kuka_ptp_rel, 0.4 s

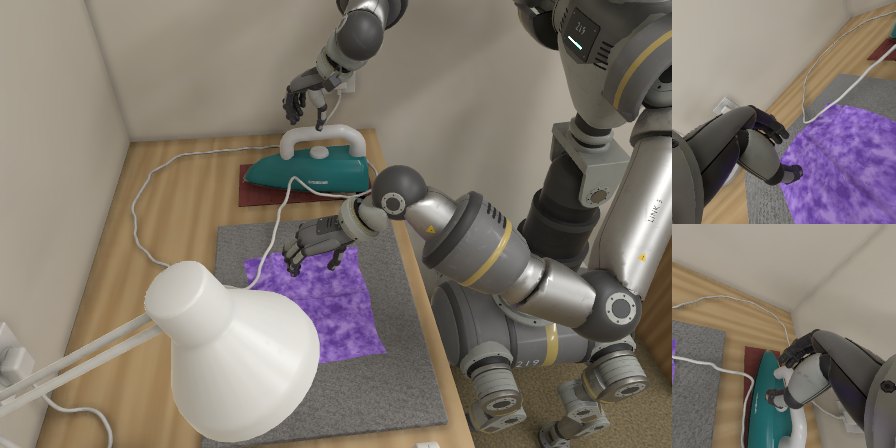R joints 115 14 -115 91 76 -83 112, 598 -28 1129, -1 0 -100, 82 -58 -1, 39, tips 12 13 104, 17 65 106, 4 66 105, -11 66 102, -23 68 91. L joints 39 42 -27 104 40 -73 21, 607 240 1040, 11 -4 -99, -98 18 -12, 40, tips 12 -13 104, 17 -65 105, 3 -66 105, -10 -66 102, -23 -68 91. Torso joints 308. Camera 642 781 1633, -9 -72 -69, -99 12 1

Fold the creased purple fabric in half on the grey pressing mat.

R: PTP_REL {A1 -1.95, A2 -3.20, A3 1.36, A4 2.39, A5 -4.01, A6 4.06, A7 -3.88}
R: GRIP(39.6)
L: PTP_REL {A1 -6.11, A2 5.13, A3 3.13, A4 3.39, A5 -0.15, A6 -1.27, A7 4.30}
L: GRIP(39.6)
